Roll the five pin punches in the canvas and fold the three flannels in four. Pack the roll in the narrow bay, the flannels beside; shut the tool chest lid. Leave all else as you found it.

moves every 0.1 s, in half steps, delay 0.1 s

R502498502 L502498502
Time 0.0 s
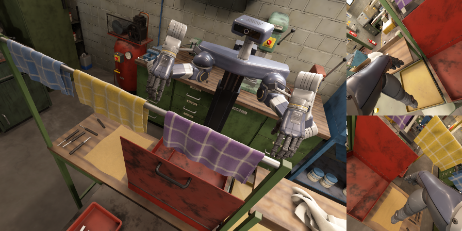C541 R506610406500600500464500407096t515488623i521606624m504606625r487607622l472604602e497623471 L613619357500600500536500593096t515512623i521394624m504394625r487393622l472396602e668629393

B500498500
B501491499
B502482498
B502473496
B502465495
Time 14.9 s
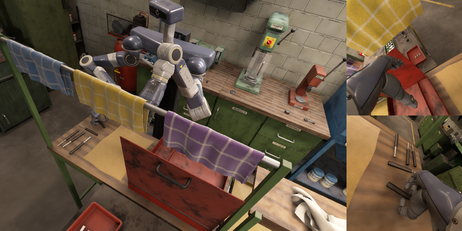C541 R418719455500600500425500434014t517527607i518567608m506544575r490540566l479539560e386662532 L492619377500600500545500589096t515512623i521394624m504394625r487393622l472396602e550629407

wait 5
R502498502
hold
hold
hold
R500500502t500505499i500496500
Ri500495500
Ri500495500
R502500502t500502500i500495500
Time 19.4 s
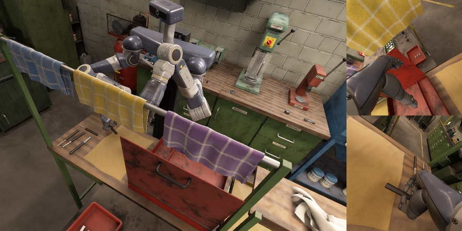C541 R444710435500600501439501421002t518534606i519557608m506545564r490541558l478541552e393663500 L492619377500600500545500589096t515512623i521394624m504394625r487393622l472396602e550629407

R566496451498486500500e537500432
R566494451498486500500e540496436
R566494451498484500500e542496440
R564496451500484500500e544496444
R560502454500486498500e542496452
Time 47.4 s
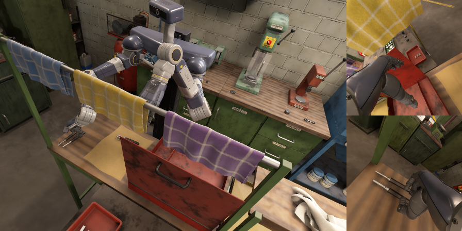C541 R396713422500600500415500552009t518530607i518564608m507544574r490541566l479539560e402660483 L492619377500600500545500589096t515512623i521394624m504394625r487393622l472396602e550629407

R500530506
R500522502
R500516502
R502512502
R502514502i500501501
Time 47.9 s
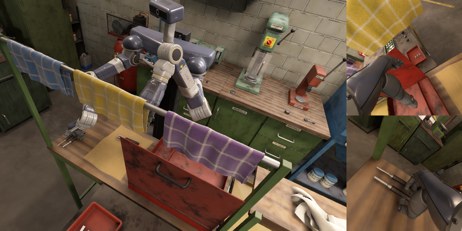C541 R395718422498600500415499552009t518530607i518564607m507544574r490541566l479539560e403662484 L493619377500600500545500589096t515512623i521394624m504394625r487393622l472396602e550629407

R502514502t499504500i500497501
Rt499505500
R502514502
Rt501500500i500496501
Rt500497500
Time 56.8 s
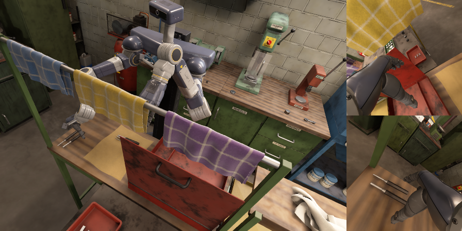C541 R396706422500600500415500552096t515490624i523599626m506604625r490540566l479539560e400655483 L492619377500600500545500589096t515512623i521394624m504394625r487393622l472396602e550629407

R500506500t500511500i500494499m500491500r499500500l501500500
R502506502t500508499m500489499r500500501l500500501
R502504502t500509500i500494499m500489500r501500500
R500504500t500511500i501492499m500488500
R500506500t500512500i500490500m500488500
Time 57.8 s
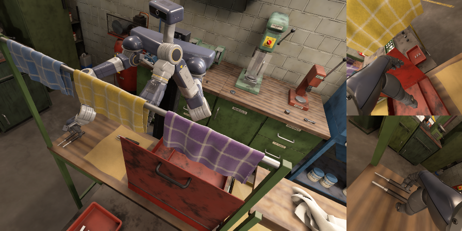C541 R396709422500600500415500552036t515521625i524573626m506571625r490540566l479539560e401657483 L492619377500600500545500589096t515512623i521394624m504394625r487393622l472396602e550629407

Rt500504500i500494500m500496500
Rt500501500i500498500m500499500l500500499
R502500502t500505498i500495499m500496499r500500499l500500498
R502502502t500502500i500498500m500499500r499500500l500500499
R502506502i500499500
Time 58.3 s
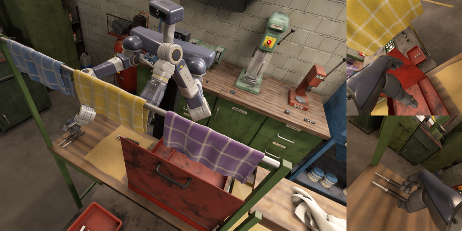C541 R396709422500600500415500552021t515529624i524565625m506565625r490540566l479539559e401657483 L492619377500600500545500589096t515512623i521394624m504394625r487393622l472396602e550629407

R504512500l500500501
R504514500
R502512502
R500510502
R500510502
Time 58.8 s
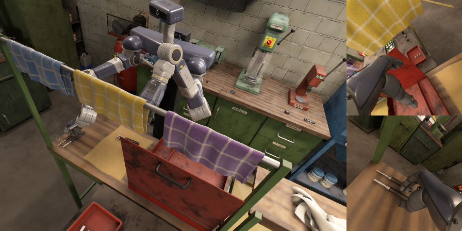C541 R396713421500600500415500552021t515529625i524565626m506565625r490540566l478539560e402659483 L492619377500600500545500589096t515512623i521394624m504394625r487393622l472396602e550629407

R500510502
R500506504
R502504504
hold
R500502502
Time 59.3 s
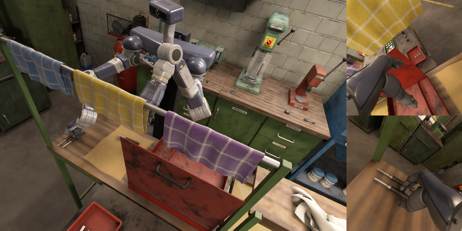C541 R396714421499600500415500552021t515529625i524565626m506565625r490540566l478539560e402659483 L492619377500600500545500589096t515512623i521394624m504394625r487393622l472396602e550629407

hold
hold
Rt500506500i500495500m500497501
Ri500494500m500496500
Rt500506500i500494500m500495500
Rt500506500i500499500m500501500
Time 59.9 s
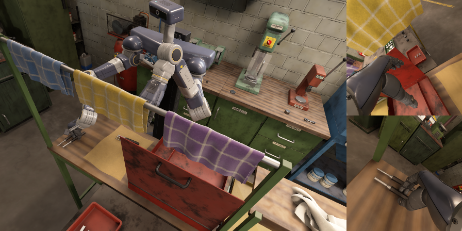C541 R396715421499600500415500552012t515533625i524560626m506561625r490540566l478539560e402659483 L492619377500600500545500589096t515512623i521394624m504394625r487393622l472396602e550629407

Rt500507499
Rt500505498i500496499m500498499
R500500504t500507497i499493498m500494498r500500498l501500498
Ri499492498r501500497
Rt501507498m500497499l501500497
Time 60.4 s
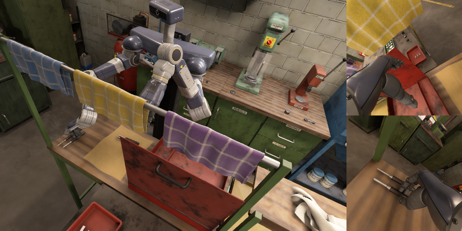C541 R396715422500600500415500552009t515535624i524559626m506559625r490540564l479539558e402659483 L492619377500600500545500589096t515512623i521394624m504394625r487393622l472396602e550629407

Rt501508498r500500497
Ri499495498l500501498
hold
Rr500501498l500501499
hold
R502492502
R502486502
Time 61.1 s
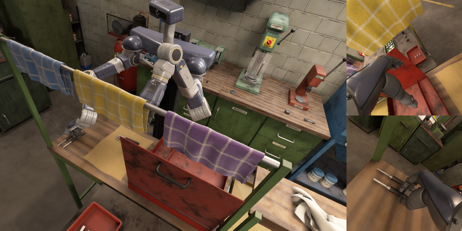C541 R396714422500600500415500552008t515536624i524559625m506559625r490541560l479540555e402659483 L492619377500600500545500589096t515512623i521394624m504394625r487393622l472396602e550629407

R500482502
R500480502t500503499i499496499m500498499l500500499
R500480502t500502499i500499500r500501499
R500480502t500503499i500499500m500498500
R500480502t499499502i501499502m500498502r500499506l500499505
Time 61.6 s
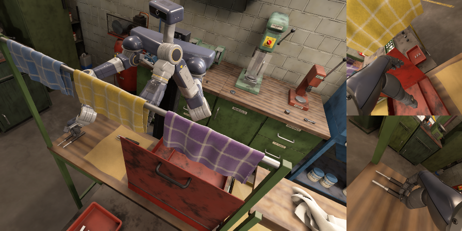C541 R396710422500600500415500552000t516543622i523554624m506556624r490541560l479540554e401657483 L492619377500600500545500589096t515512623i521394624m504394625r487393622l472396602e550629407

R500482502i500498501e498484496
R500488502t499500501i500496500m500497500
Ri500498500m500499500
Rt501505498i499496499m500497499r500500499
Rt501510497i499495498m500496498r500500497l501500497
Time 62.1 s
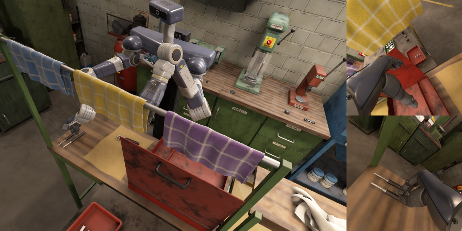C541 R396707422500600500415500552000t515542624i524552626m506553625r490540566l478539559e401655483 L492619377500600500545500589096t515512623i521394624m504394625r487393622l472396602e550629407

Rt501511496i498494497m500495497r500500498l501500498
R502504502t501506498i499498499m500498499
R502510502t501499500i500502500m500502500r500500501l500500501
R504516502t500486501i501512501m500512501r500500502l500500502
R504518502t500493501i500505500m500504501
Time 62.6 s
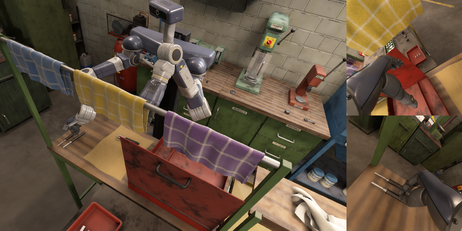C541 R396708422500600500415500552000t515543624i524553625m506554625r490540564l479539558e401656483 L492619377500600500545500589096t515512623i521394624m504394625r487393622l472396602e550629407

R502518502t500488501i500510500m500509501
R502516502t500491500i500508500m500507500r500500501l500500501
R502514502
R502514502
R506510500
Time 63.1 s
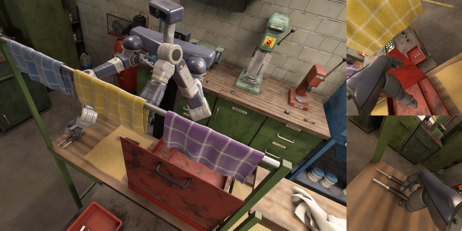C541 R397713421500600500415500552024t515527625i524566626m507567625r490540566l479539560e402659483 L492619377500600500545500589096t515512623i521394624m504394625r487393622l472396602e550629407

R512504496
R516500493
R518498491
R516498491
R516498493t500499500i499500499m500501500
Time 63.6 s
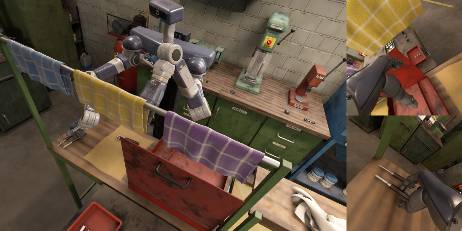C541 R400714419500600500415500552025t515527624i524567626m507567625r490540566l479539560e405659480 L492619377500600500545500589096t515512623i521394624m504394625r487393622l472396602e550629407

R514490495
R510482498t500498500i500502500m500502500
R504474500
R498470504t500498500i500502500m500502500
R496472504e494482498
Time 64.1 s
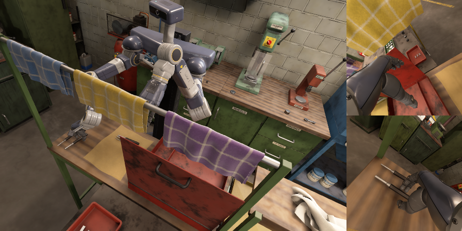C541 R402709418500600500415500552030t515525624i524569625m507569625r490540566l479539560e405657479 L492619377500600500545500589096t515512623i521394624m504394625r487393622l472396602e550629407

R498480504i500501500
hold
R500496502
hold
hold
hold
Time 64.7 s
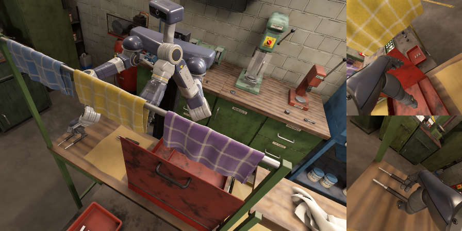C541 R402707418500600500415500552031t515524624i524570625m507570625r490540566l479539560e404656479 L492619377500600500545500589096t515512623i521394624m504394625r487393622l472396602e550629407

Rt500496501i499505501m499496498
Rt500485502i497517502m498483486
Rt500473501i496527501m499477470
Rt501471498i495525498m500481461
Rt501479496i494518496m501490468
hold
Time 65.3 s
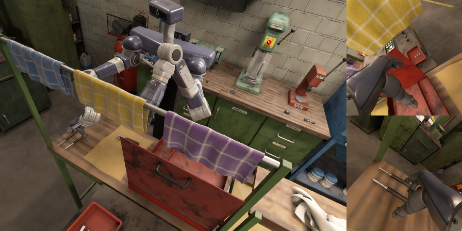C541 R402707418500600500415500552064t515492624i517600626m505544583r490540566l479539560e404656479 L492619377500600500545500589096t515512623i521394624m504394625r487393622l472396602e550629407

Rm501498493
Rm501501496
Rm500501497
hold
hold
hold
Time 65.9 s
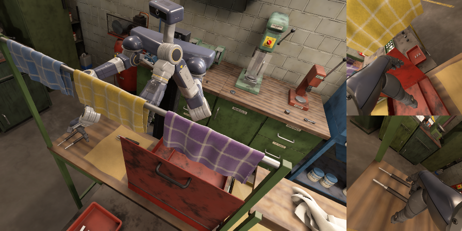C541 R402707418500600500415500552071t515488623i515605624m506544575r490540566l479539560e404656479 L492619377500600500545500589096t515512623i521394624m504394625r487393622l472396602e550629407

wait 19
R494504506500502500500t500508502i500497501
R488508510t500516501i500489501
R490512510t500517497i500488501
R496512506t500512493i500488497
R500514502t500511486i500489489
R502516502t501509486i501487483
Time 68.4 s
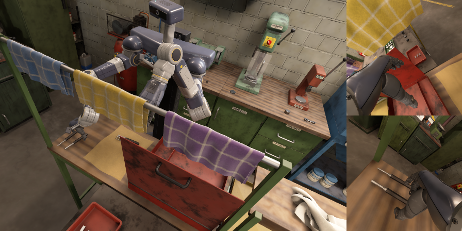C541 R400710420500600500415500553043t516508619i515589624m506544575r490540566l479539560e404657480 L492619377500600500545500589096t515512623i521394624m504394625r487393622l472396602e550629407

R502520502t501512490i501490486
R500520502t501512495i501490493
R500520502t501510498i501490498
R500520502t500504499i500498499
R502520502t500504498i501494497m500500498r500500498l500500498
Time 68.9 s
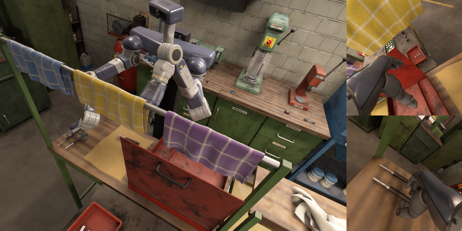C541 R400716420500600500415500553017t517525606i517570607m506543574r490540566l479539560e405660480 L492619377500600500545500589096t515512623i521394624m504394625r487393622l472396602e550629407

R502516502t500500501i501495500m501500500r499500500l501500500
R500510502t500500501i500496501l500500501
R500506502t500501501i500498502m500500501r500500501l500500501
R500504502t500505498i500496499m499500499r500500499l500500499
R500504502t501512495i502489495m500500497r500500497l500500497
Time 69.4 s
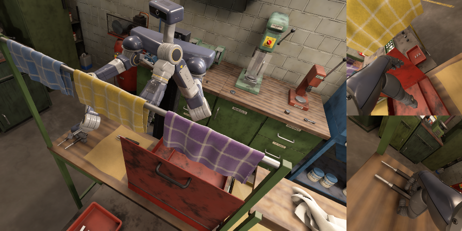C541 R400719419500600500415500553012t517527607i517566608m506543574r490540566l479539560e406662480 L492619377500600500545500589096t515512623i521394624m504394625r487393622l472396602e550629407

Rt500501500i500498500m500501500r500501500l501500500
Rt500497502i499504502m500500502r500500501l500500501
Rt500494503i499507503m500500502r500500502
Rt500497501i499504501
Rt500503500i500496501
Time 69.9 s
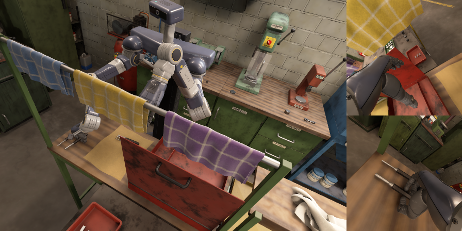C541 R400720419500600500415500553010t517529606i518565607m506543574r490540566l478539559e406662480 L492619377500600500545500589096t515512623i521394624m504394625r487393622l472396602e550629407

Rt500505500
hold
Rt500503500i500495500
R502500502t500498500i500495500
Ri500499500
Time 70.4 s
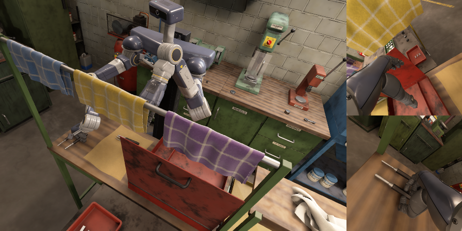C541 R400719420499600500415500553004t517533607i518559608m506543574r490540566l478539559e406662480 L492619377500600500545500589096t515512623i521394624m504394625r487393622l472396602e550629407

Rt500501498i500498498m500500499r500500499l501500499
Rt501504498m500500497r500500497l501500497
R500492502i501496498
R500484502m500500497r500500497l501500497e498486496
R500480502m500500497r500500497
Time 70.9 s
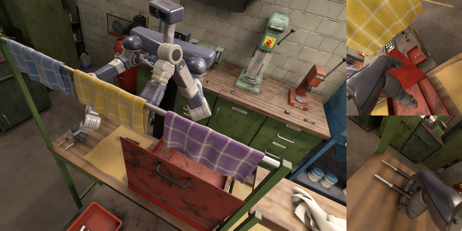C541 R400718419500600500415500553002t518533606i519557607m507544571r490540563l479539556e405661480 L492619377500600500545500589096t515512623i521394624m504394625r487393622l472396602e550629407

R500480504t499503499m500500497l500500498
R500478504i500496499m500500497r500500497l500500498
R500478502m500500497l500501498
R502478502
R502480502i501496498m500501498r500501499l500501499
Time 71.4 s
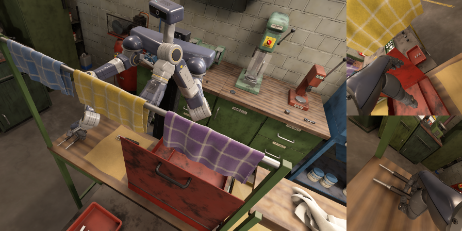C541 R400713420500600500415500553002t518534606i518557608m507544566r490540559l479540553e404659480 L492619377500600500545500589096t515512623i521394624m504394625r487393622l472396602e550629407

hold
R500494502
Rm500500499r500501499l500501499
hold
R504498502
R512498502500494500500r499501499
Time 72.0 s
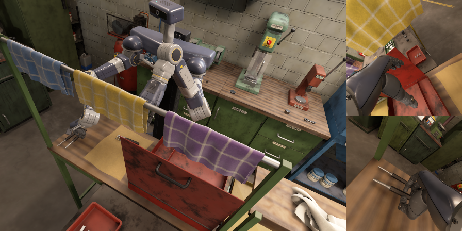C541 R400712420500600500415500553002t518534606i519557608m507544564r490541558l478542552e404658480 L492619377500600500545500589096t515512623i521394624m504394625r487393622l472396602e550629407

R522498503500484500500
R534496503500474500500
R544496502500468500500
R548496502500466500500e496496502
R548496504500466498500e496494502
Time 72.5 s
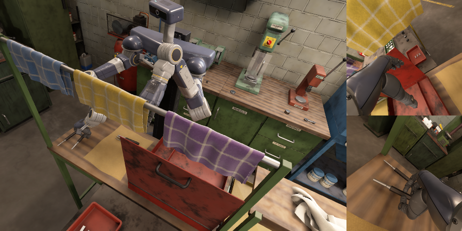C541 R409711420500600500406500534002t518534606i519557608m507544564r489542557l478542552e403658481 L492619377500600500545500589096t515512623i521394624m504394625r487393622l472396602e550629407

R548496502500466498500e498498500
R548498500500466500500e500498498
R548496502500464500500
R548494502500464500500
R548496504500466500500
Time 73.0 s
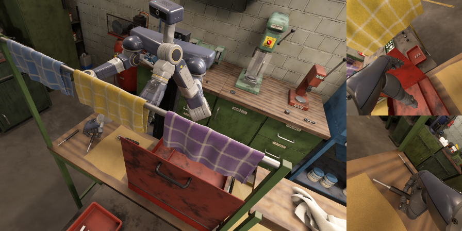C541 R423710419500600500400500498002t518534606i519557608m507544564r489542557l478542552e403658481 L492619377500600500545500589096t515512623i521394624m504394625r487393622l472396602e550629408

R548496504500466498500
R548496504498464498500
R548496502498464500500e502490496
R548496502500466500500e504486492
R548494502500466500500
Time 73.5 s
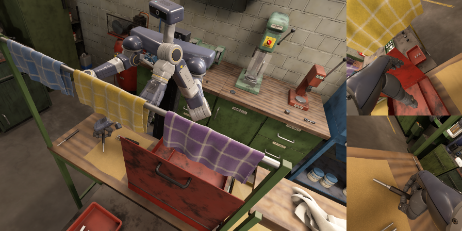C541 R435710420500600500405500468002t518534606i519557608m507544564r489542557l478542552e403656480 L492619377500600500545500589096t515512623i521394624m504394625r487393622l472396602e550629407

R548496502500466498500
R548496502500464498500
R548496502500464500500
R546496502500466500500e504490490
R548496502498466500500e504488490
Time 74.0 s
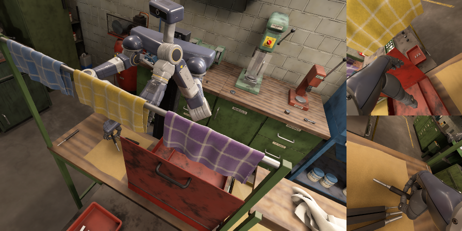C541 R450709420500600500423501436002t518534606i519557608m507544564r489542557l478542552e404655478 L492619377500600500545500590096t515512623i521394624m504394625r487393622l472396602e550629407

R548494502498466500500e504490492
R548494502500464500500
R546498502500466498500
R538502501500472498500
R528510501500478500500
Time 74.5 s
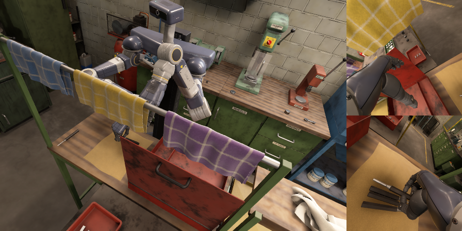C541 R461709419501600500445500417002t518534606i519557608m507544564r489542557l478542552e406653476 L492619377500600500545500589096t515512623i521394624m504394625r487393622l472396602e550629407

R516518503500486500500
R506522504
R500520502e502506502
R500514502e502502500
R500510504
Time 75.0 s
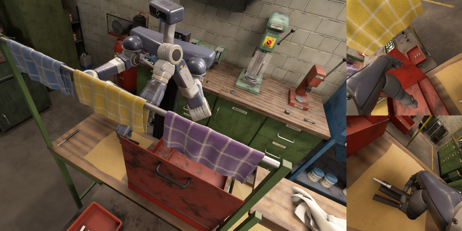C541 R464714419500600500452500412002t517534606i519557608m507544564r489542557l478542552e406655477 L492619377500600500545500589096t515512623i521394624m504394625r487393622l472396602e550629407

R500506502
hold
hold
hold
Rt500501500i500498499
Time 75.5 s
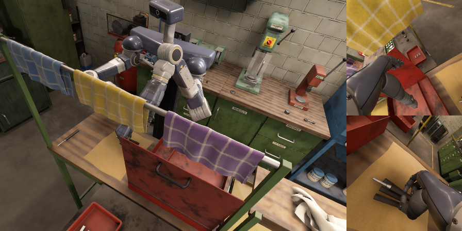C541 R464715419500600500452500412002t517534606i519557608m507544564r489542557l478542552e406656477 L492619377500600500545500589096t515512623i521394624m504394625r487393622l472396602e550629407

Rt499500500i500499500
Rt500498500i500502500
Rt500497500i500503500
Rt501496500i500504500
R500500504t500498500i499505500m500499503r500500502l500499502
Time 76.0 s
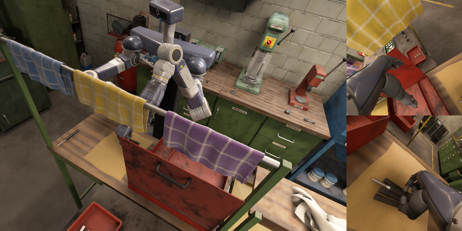C541 R464715419500600500452500412007t517531606i519560608m507544564r489542557l478542552e406656477 L492619377500600500545500589096t515512623i521394624m504394625r487393622l472396602e550629407

Rm500500506l500498504
Rm500499507r500499506l500500503
Rm500500506l501499504
Rr500501503l501499504
Rr500500502
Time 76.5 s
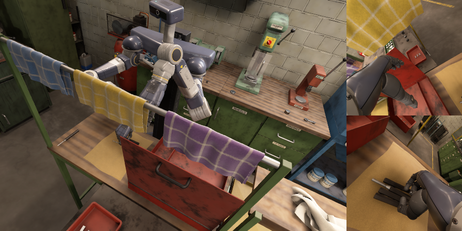C541 R464715420500600500452500412009t517530606i518564608m507543573r490541563l478540558e406656477 L492619377500600500545500589096t515512623i521394624m504394625r487393622l472396602e550629407

Rm500500501r500500502
hold
R500494502r500499501
R500484502
R494474502500502500500
R486468503500506500500
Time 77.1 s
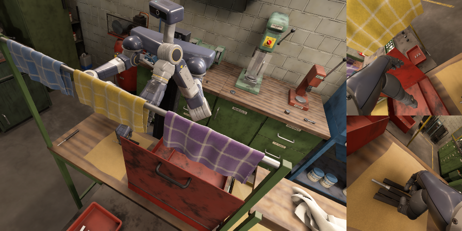C541 R464712420500600500451500413009t517530606i518564608m507543574r490540566l479539559e406655477 L492619377500600500545500589096t515512623i521394624m504394625r487393622l472396602e550629407

R472474503500514500500
R456484504500526500500e488492508
R446492506500532500500e488496510
R442496506500534500500e487500515
R440496504500536500500
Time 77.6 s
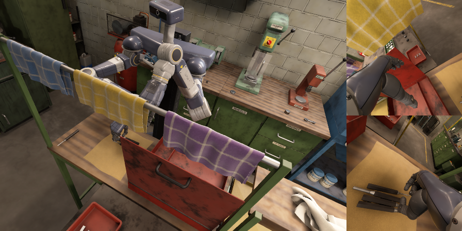C541 R454708420501600500435501424009t517530606i518564608m507543574r490540566l479539559e402653480 L492619377500600500545500589096t515512623i521394624m504394625r487393622l472396602e550629407

R440496504500536502500
R442496506500534502500
R442496506500534500500
R440498506500534500500t501499500i500501500e489500514
R440498506500534500500e488496512
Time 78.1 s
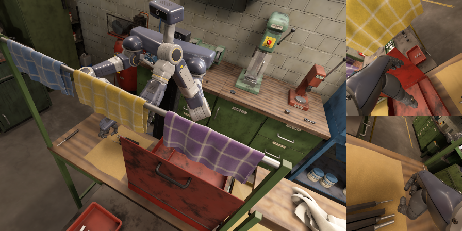C541 R437708421501600500413501450009t517530606i518564608m507543574r490540566l479539559e399654484 L492619377500600500545500589096t515512623i521394624m504394625r487393622l472396602e550629407

R440496504500534502500
R440496504500534502500
R440496506500534500500
R440496506500534500500
R440496506500534500500e494496508
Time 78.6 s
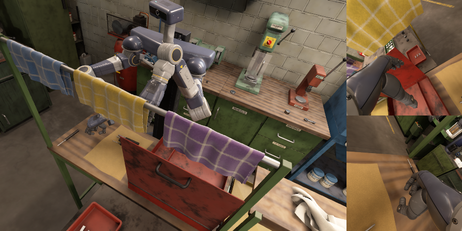C541 R420707422501600500402501480010t518529606i518565608m507543574r490540566l479539559e396655488 L492619377500600500545500589096t515512623i521394624m504394625r487393622l472396602e550629407

R440496506500534502500e494494506
R440494504500534502500e496496504
R442494504500534500500e498498502
R442496506500534500500e498498502
R442498506500534500500
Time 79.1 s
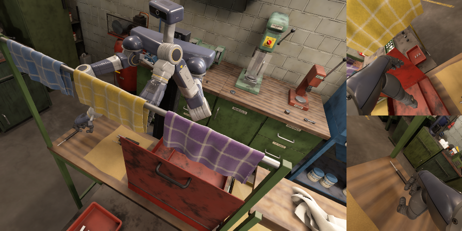C541 R404706424501600500401501513010t518529606i518565608m507543574r490540566l479539559e395654490 L492619377500600500545500589096t515512623i521394624m504394625r487393622l472396602e550629407

R442496506500534502500t500499500i500501500
R444496504500534502500
R452504504498528500500
R466516503498520500500
R480524503500512502500
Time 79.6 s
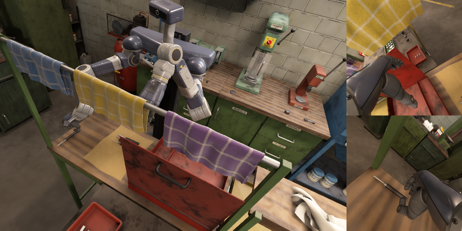C541 R389707425501600500409501541012t518528606i518566608m507543574r490540566l479539559e396655489 L492619377500600500545500589096t515512623i521394624m504394625r487393622l472396602e550629407

R492524502
R500516502
R502506502
hold
hold
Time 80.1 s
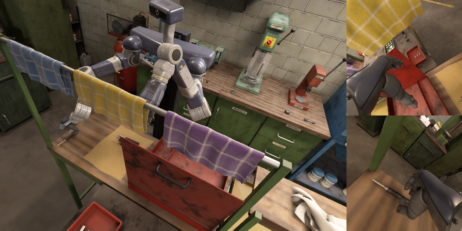C541 R387711425500600500410500545012t518528606i518566608m507543574r490540566l479539559e396657489 L492619377500600500545500589096t515512623i521394624m504394625r487393622l472396602e550629407

R500514502e502500496
R498528502e504506498
R500530502
R500524502
R500516502
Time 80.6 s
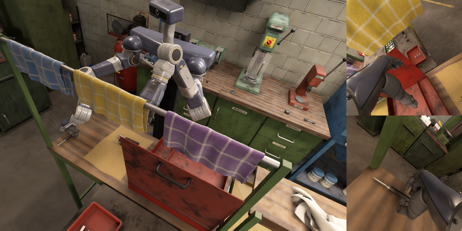C541 R387717425500600500410500544012t518528606i518566608m507543574r490540566l479539559e397659489 L492619377500600500545500589096t515512623i521394624m504394625r487393622l472396602e550629407

R502512502
R502508502
R500504502
hold
hold
